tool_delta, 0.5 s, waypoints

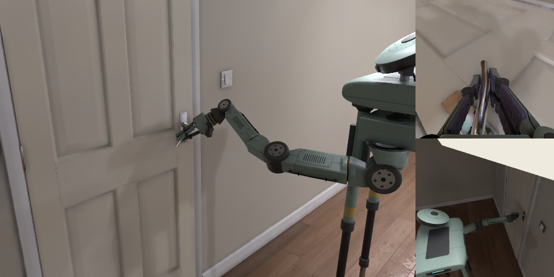R -121 531 1617, -84 54 1, -48 -73 -49, 16. Camera 1510, 0 31 95, 100 1 0

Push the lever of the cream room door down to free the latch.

R673525416514479519484
